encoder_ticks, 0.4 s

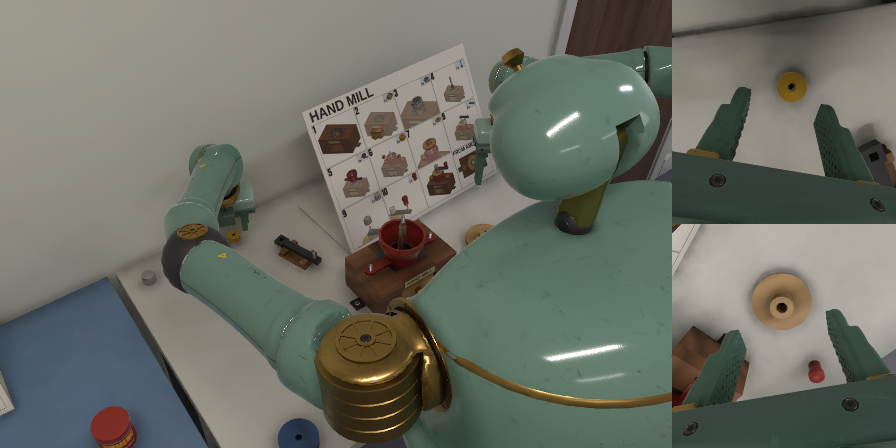R joints 110 53 -107 107 123 -96 109, 478 -263 950, 0 0 -100, -44 -90 0, 66. L joints 89 23 -96 51 104 -71 36, 691 219 855, 29 -7 -96, -23 -97 0, 52. Torso joints 295. Base. Camera -238 424 1731, 66 -31 -69, -45 -89 -2
3301,2648,827,3269,3450,953,3284,66,3063,2314,960,2624,3230,1241,2458,52,295,0,0,2048

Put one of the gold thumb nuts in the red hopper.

3301,2647,827,3268,3450,954,3283,66,3058,2301,961,2604,3225,1248,2449,52,295,0,0,2048
